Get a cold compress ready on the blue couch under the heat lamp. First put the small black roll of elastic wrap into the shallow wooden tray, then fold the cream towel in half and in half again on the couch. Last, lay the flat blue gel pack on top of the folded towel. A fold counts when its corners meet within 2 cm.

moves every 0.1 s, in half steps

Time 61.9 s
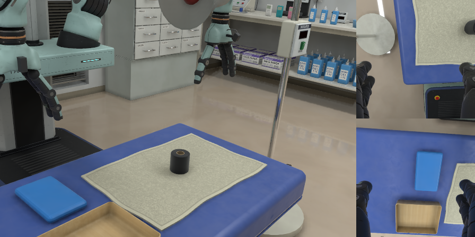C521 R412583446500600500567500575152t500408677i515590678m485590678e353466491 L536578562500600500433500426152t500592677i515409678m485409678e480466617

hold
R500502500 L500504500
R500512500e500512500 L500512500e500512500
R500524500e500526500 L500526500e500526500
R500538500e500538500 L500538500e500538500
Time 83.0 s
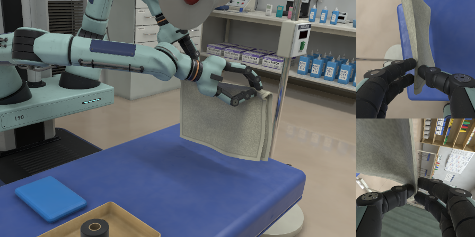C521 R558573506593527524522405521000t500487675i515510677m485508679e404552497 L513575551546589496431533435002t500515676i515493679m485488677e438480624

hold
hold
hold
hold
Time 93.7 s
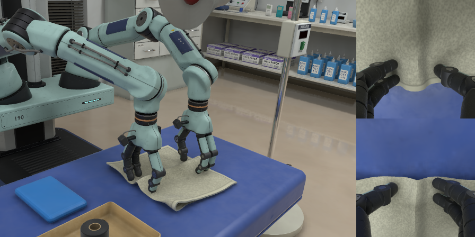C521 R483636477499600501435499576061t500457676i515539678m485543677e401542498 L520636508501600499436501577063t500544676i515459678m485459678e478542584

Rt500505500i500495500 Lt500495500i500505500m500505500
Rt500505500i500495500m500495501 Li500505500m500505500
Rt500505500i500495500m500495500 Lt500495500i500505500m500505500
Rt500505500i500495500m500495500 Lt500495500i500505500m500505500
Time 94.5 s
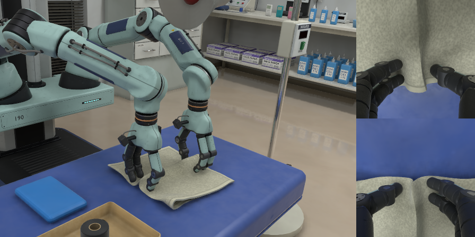C521 R483636477499600501435498576045t500465677i515529679m485535678e401542498 L520636508501600499436501577048t500538676i515467678m485467678e478542584

Rt500505500i500494499m500495500 Lt500495500i500505500m500505500
Rt500505500i500494499m500495500 Li500504500m500504500
Rt500505500i500494499m500495500 L500510502t500495500i500504500m500504500
Rt500505500i500495500 L500510502498500500500t500495500i500504500m500504500
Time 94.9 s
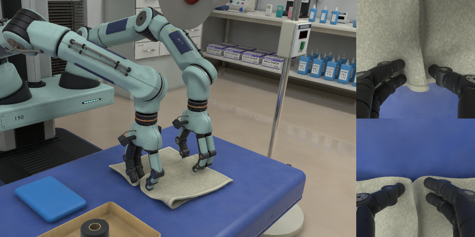C521 R483636477499600501435498576034t500470677i515523678m485530678e401542498 L520636508502600499436502577039t500534676i515472678m485472678e478542584

R498510500501500502500t500505500i500495500m500496500 Li500504500m500504500
Rt500505500i500495500m500496500 Lt500495500i500504500m500504500
Rt500502500i500494500 Lt500495500i500504500m500504500
R498510500t500500499i500494500m500496501 Li500504500m500505500
Ri500493499m500496500 Lt500501500i500504500m500505500
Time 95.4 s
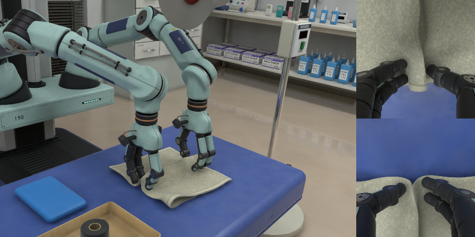C521 R483636477499600502436498576029t500471676i515519679m485526678e402542498 L520636508502600498436503576032t500531677i515476678m485476678e479541584

Ri500492499m500495500 Li500504500m500505500
Rt500499500i500492499m500495500 Li500505500m500506500
R499510498501500502500i500496499m500495500 Li500505500m500506500
Ri500499499m500495500 Li500505500m500506499
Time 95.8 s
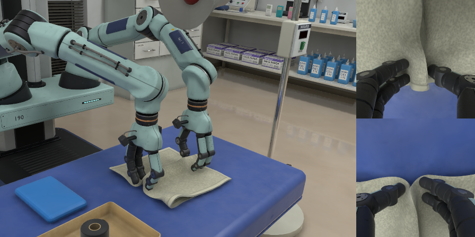C521 R483636477498600503436497576026t500470676i515515679m485522678e402543498 L520636508502600498436503576030t500532677i515480678m485480679e479541584

Rt500499501m500495500 L500510502499500498500i500505500m500507499
Rm500495500 Li500506500m500507499
Rm500494500 Li500506500
R499510498m500494500 Li500506500m500506500
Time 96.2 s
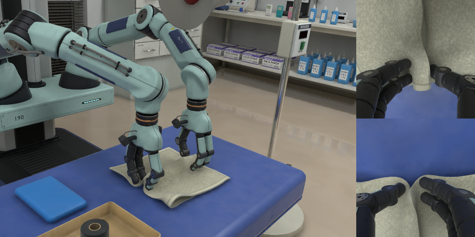C521 R483636477498600503436497576025t500470676i515515678m485520679e402543498 L520636508503600497436504576026t500533677i515484679m485484678e479540585

Rt500505499i500496499m500495498 Li500507499m500506499
Rt500516495i500487495m500488495 Li500507499m500506499
Rt500526490i500480491m500480491 Li500507499m500507499
Rt500525490i500481492m500480492 Li500502499
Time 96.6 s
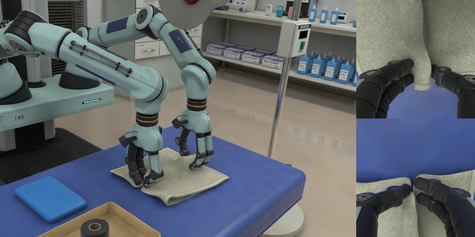C521 R483637477498600503435497576004t500482673i515505674m485512675e402543498 L520636508503600497436504576022t500533677i515488679m485489679e479540585

Rt500519492i500486494m500483494 L501510504m500506499
Lm500507499
Rt500519492i500487494
Ri500487494m500483493 Lt500494499i500505499m500506498
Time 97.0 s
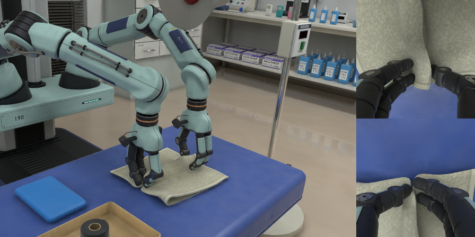C521 R483637477498600503435496576003t500482674i515503675m485511676e402543498 L520636508503600497436504576021t500533677i515487678m485491679e479540585

R499506498500500502500t500520491i500486494 Lt500483495i500513495m500513494
Rm500482493 Lt500473490i500520491m500520489
Ri500486493 L501510502t500472490i500520491m500521489
Rt500521491 Li500517492m500521489
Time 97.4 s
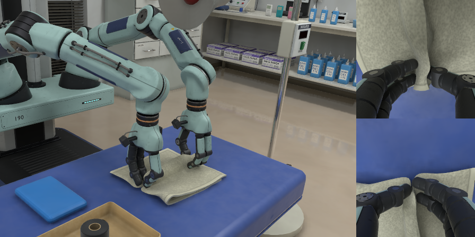C521 R483637477498600503435496576002t500482674i515503675m485511676e403544498 L520636508502600497436504576006t500524674i515496675m485494677e479540585

hold
R497508497i500486493 Lm500521490
Rm500481492
hold
Lt500478491i500516492
hold
R500498494498500500500 L506500500497500497500
R504486493493500496500 L511486497490500491500
R512468486486502490500t500522490i500485492 L521468489482502483500
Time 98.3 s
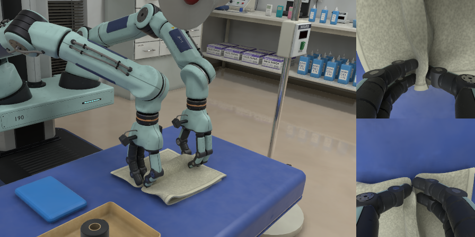C521 R484635477499600501435498576002t500482674i515503675m485511676e402542498 L521635507505600494436508576006t500523674i515496675m485495678e479538587

R518450480483504485500e476460496 L530452481475504477500m500521489
R525438475480506482500m500481492 L535438474471506476500i500516492m500522489
R529434474480506481500 L537432468469506476500i500517492
R533430475480504482500 L539428469469506476500
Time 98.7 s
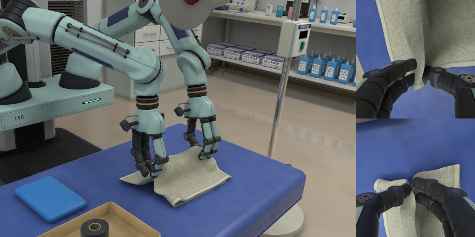C521 R489624472510599488439516578002t500482675i515502675m485510676e398533499 L528624502520595475441532574005t500522674i515495676m485494678e479526594

R531430475483504485500 L539428469469506476500e502460540
R533430475485504486500t500523489 L539430469469506478500t500479492i500518491m500523488
R532432473485504488500 L537432468470506480500
R528440478486504490500 L532438471474504481500t500479492
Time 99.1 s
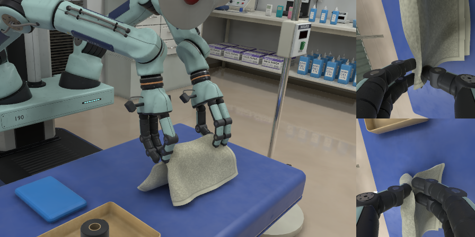C521 R496609466519595476443530577002t500482675i515502675m485510676e397527502 L536609494533583455451556567005t500522674i515494677m485494679e479519601

R523452483488504491500 L528448478477504484500i500519490
R516466487491504494500 L518464484485504488500
R510476492495502495500 L513476491489502493500i500520490
R507488496497500497500 L506488493m500524487
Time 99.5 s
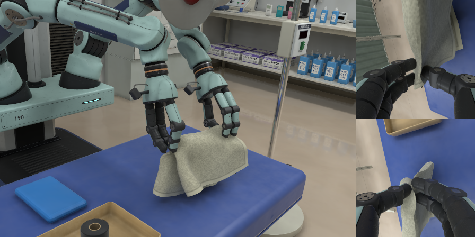C521 R499602463522593470446537576001t500482675i515502675m485509676e398525505 L540601491538575445457566561005t500521674i515494678m485494679e478516603

L502496499497500497500
hold
L500500500t500479492
hold
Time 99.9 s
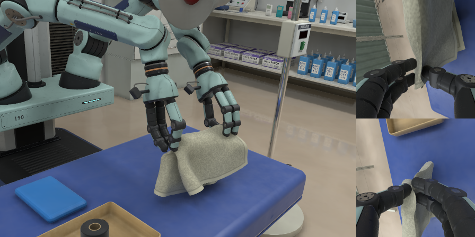C521 R500601463523592469447538575001t500482675i515502675m485509676e398525505 L541600490539573444458568560005t500521674i515494678m485494679e478516603

hold
Lm500525487
Li500521489
hold
